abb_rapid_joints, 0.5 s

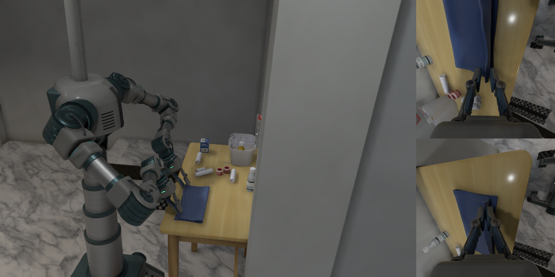R joints 57 24 -102 121 -159 94 13, 359 -39 33, 50 -3 -87, -87 1 -50, 3. L joints 47 49 -94 133 13 -81 0, 351 160 32, 51 -2 -86, -86 1 -51, 18. Torso joints 423. Base. Camera 583 -1177 909, -9 90 -43, 99 11 4
T_ROB_R: MoveAbsJ [57.0,24.3,-101.7,121.3,-158.6,94.0,13.0], vmax, fine, tool0;
T_ROB_R: g_MoveTo 3.1;
T_ROB_L: MoveAbsJ [47.4,49.5,-94.0,132.6,12.9,-81.4,0.3], vmax, fine, tool0;
T_ROB_L: g_MoveTo 18.0;
Set_torso [423.3];
Set_base [0.0,0.0,0.0];

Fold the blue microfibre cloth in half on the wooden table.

T_ROB_R: MoveAbsJ [57.0,24.2,-101.8,121.3,-158.8,94.0,13.1], vmax, fine, tool0;
T_ROB_R: g_MoveTo 28.3;
T_ROB_L: MoveAbsJ [47.4,49.5,-94.0,132.6,12.8,-81.5,0.4], vmax, fine, tool0;
T_ROB_L: g_MoveTo 28.1;
Set_base [0.0,0.1,0.0];
